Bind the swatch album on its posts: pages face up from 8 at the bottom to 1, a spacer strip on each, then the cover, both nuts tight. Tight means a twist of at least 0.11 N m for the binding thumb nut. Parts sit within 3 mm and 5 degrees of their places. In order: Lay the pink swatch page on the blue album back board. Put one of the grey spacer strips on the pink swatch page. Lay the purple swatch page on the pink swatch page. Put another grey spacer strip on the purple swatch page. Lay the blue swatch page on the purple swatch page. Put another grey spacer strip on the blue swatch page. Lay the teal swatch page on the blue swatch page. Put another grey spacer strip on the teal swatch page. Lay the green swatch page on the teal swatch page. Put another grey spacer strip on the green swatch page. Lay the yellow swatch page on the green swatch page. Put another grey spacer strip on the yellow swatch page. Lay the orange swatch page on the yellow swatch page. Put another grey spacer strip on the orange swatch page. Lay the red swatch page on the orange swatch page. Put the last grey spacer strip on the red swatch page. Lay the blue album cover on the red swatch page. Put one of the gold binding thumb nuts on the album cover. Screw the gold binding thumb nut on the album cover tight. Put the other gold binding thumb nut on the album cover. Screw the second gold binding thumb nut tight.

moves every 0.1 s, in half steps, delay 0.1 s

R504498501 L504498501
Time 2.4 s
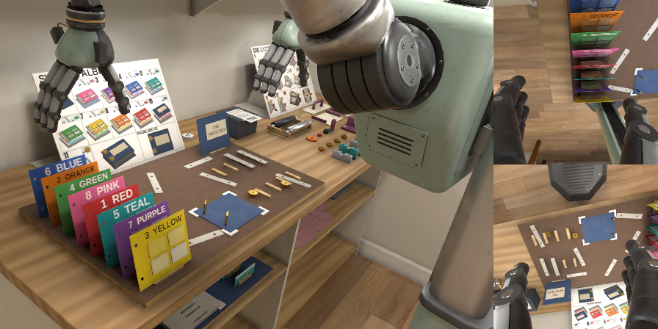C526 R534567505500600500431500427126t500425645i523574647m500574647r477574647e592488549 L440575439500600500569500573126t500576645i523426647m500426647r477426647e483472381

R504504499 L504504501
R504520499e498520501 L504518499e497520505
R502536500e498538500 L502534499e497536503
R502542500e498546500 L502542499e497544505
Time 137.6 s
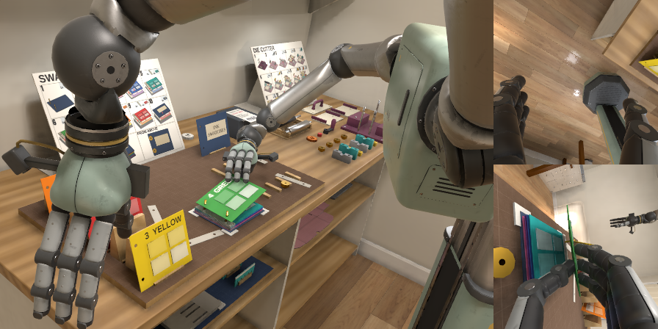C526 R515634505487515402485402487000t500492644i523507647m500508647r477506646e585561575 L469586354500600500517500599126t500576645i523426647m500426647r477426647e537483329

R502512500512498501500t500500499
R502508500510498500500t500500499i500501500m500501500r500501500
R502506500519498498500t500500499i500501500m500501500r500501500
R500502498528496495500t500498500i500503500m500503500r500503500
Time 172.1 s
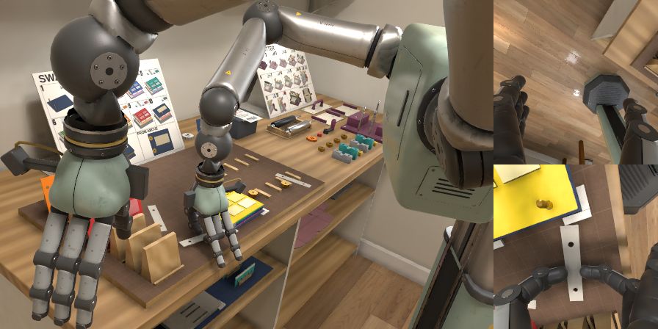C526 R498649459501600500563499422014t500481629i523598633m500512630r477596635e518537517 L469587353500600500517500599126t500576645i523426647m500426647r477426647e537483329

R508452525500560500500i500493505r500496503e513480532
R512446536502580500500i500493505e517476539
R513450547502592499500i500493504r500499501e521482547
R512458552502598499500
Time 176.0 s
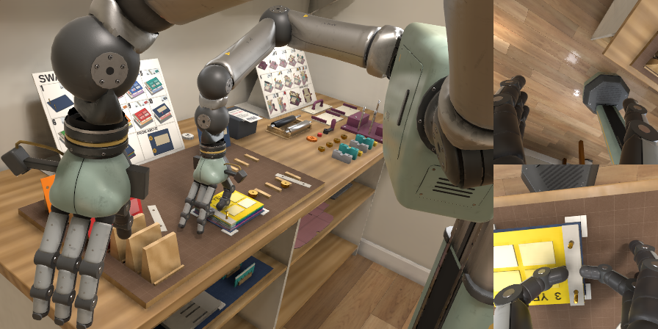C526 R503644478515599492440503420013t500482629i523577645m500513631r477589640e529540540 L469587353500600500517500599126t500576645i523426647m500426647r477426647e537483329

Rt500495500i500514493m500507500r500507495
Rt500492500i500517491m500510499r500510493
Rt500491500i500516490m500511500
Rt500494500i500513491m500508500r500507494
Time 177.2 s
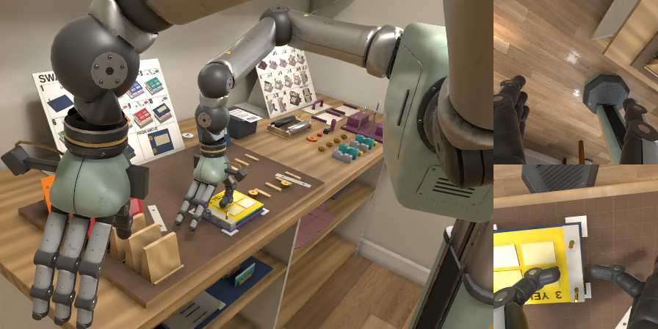C526 R503642478514599492440502420036t500472629i523602629m500526631r477600631e529540540 L469587353500600500517500599126t500576645i523426647m500426647r477426647e537483329

R504446499508500516500r500503497
R504450499510500519500e504460501
R506464499510500517500e497458487
R504482501e497472489
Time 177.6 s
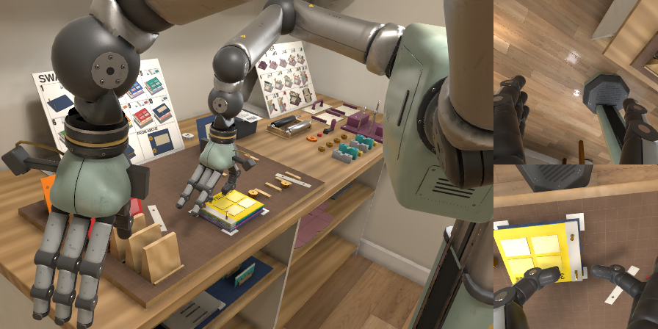C526 R503633478502600498439500421036t500472629i523602629m500526631r477601631e530533541 L469587353500600500517500599126t500576645i523426647m500426647r477426647e537483329

R502494500e498492493
hold
hold
hold
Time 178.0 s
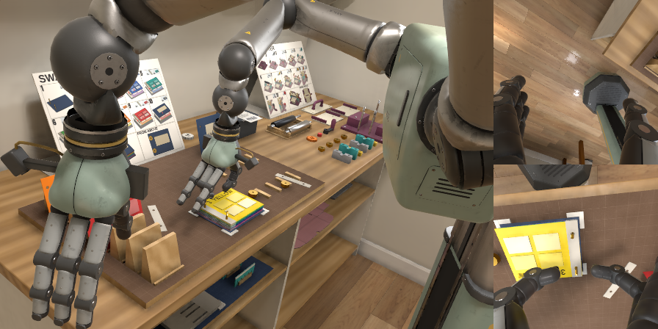C526 R503631478500600500439500421036t500472629i523602629m500526631r477600631e530529540 L469587353500600500517500599126t500576645i523426647m500426647r477426647e537483329

Rt500495506i500496503m500506505r500499500
Rt500483514i500487509m500520514r500491506
Rt500467517i500478514m500537516r500481512
Rt500460511i500477514m500540510r500483510
Rt500472504i500483509r500485506
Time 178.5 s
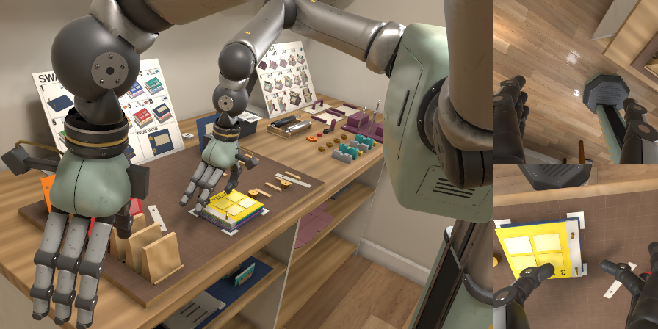C526 R503631478500600500439500420071t500457642i523591637m500546644r477589640e530529540 L469587353500600500517500599126t500576645i523426647m500426647r477426647e537483329

Rt500481499m500513499r500493502
Rt500491498
hold
R501498502500498502500t500500499i500497500m500498500r500499499
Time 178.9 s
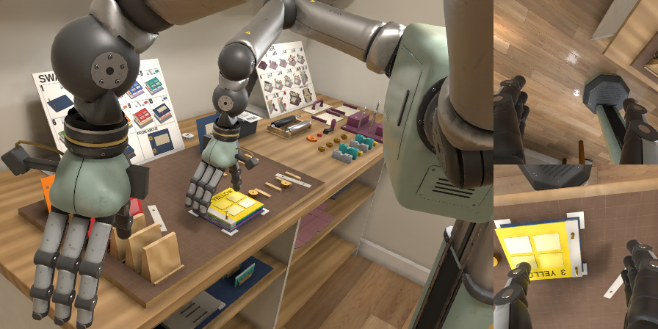C526 R503631478500600500439500421126t500426646i523575646m500574647r477573647e530529540 L469587353500600500517500599126t500576645i523426647m500426647r477426647e537483329

R493498504497494503500t500505500i500494501m500495500r500495500
R484496506493488504500t500508500i500491500m500492500r500492500
R468494511485478509500t500510500i500490500m500490500r500490500
R453494515480470516500t500510499i500490499m500490499r500490499
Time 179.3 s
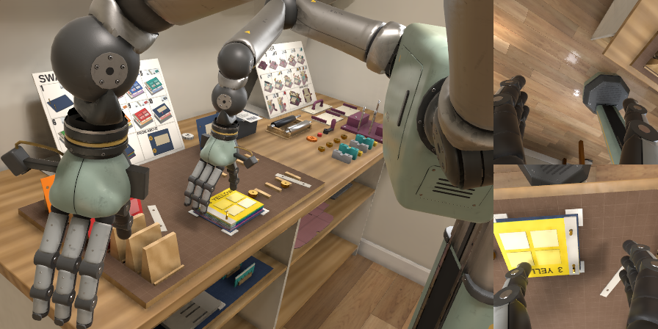C526 R501631478498600498443497418121t500430646i523568647m500569647r477568647e531530542 L469587353500600500517500599126t500576645i523426647m500426647r477426647e537483329

R446494518477466517500t500508499i500490499m500489499r500490499
R441492521476464521500t500507500i500490500m500490500r500490500
R442492519478464523500t500506500i500489500m500489500r500489500
R440492518477464525500t500507499i500489500m500489500r500489500e530512530
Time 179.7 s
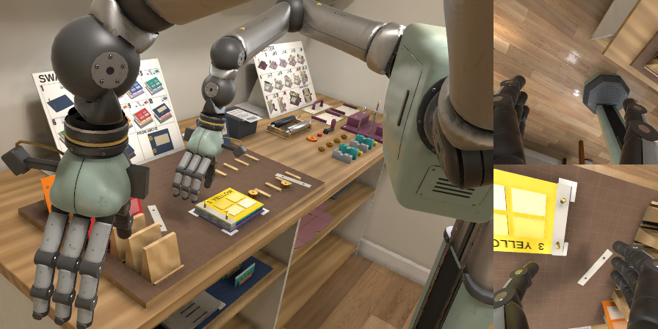C526 R489630481489597480467477408098t500440645i523555646m500555646r477556646e539532552 L469586354500600500517500599126t500576645i523426647m500426647r477426647e537483329

R442492517479466526500t500508499i500488500m500488500r500488500
R442492519481466528500t500508499i500488500m500489500r500488500
R441492521482466531500t500509500i500488500m500488500r500488500
R441490521482468531500t500509500i500488500m500488500r500488500
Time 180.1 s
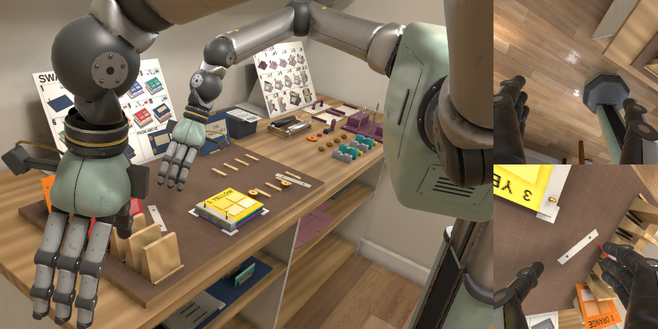C526 R475628485479589461498459409077t500448645i523542646m500542647r477542647e545535558 L469587354500600500517500599126t500576645i523426647m500426647r477426647e537483329

R442490519484470533500t500510500i500488500m500488500r500488500
R442490517483470535500t500510500i500488500m500488500r500488500
R442490517485472535500t500510500i500488500m500488500r500488500
R440492516485472537500t500511500i500488500m500488500r500488500
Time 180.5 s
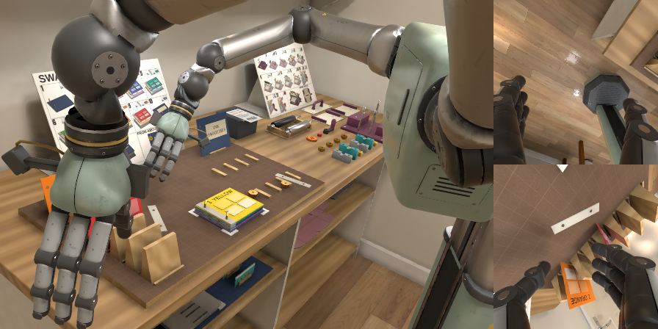C526 R462626488470577444530452418053t500458645i523528646m500528647r477528647e547540560 L469586354500600500517500599126t500576645i523426647m500426647r477426647e537483329

R439492514486474540500t500512500i500495500m500495500r500495500
R440494516486476542500t500512500i500495500m500495500r500495500
R443494515488480540500t500512500i500497500m500497500r500497500
R443498513488482538500t500512500m500497500
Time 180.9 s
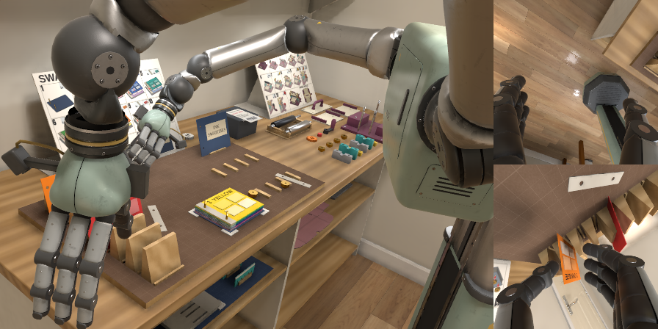C526 R448624491463561429559457432031t500470645i523518646m500519647r477518647e545547558 L469586354500600500517500599126t500576645i523426647m500426647r477426647e537483329

R451504500490486533500t500501500
R462510488494490523500t500504499i500497499m500496499r500496499
R475512484497496514500t500502500i500499500m500499500r500499500
R489508485t500505500
